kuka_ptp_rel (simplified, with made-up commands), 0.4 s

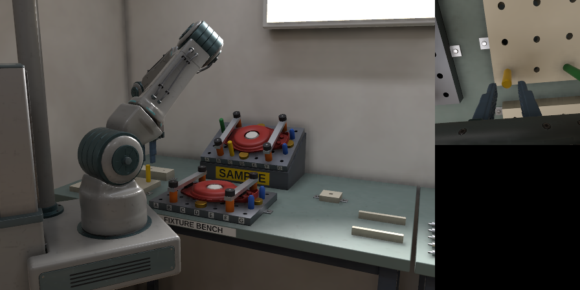R joints -18 49 67 107 -52 62 68, 275 436 99, 0 0 -100, -61 79 0, 30. Torso joints 500. Base. Camera -141 -925 455, 44 87 -22, 90 -45 0

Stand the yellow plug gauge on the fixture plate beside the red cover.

PTP_REL {A1 -0.14, A2 0.00, A3 -0.12, A4 0.00, A5 -0.01, A6 -0.08, A7 0.06}
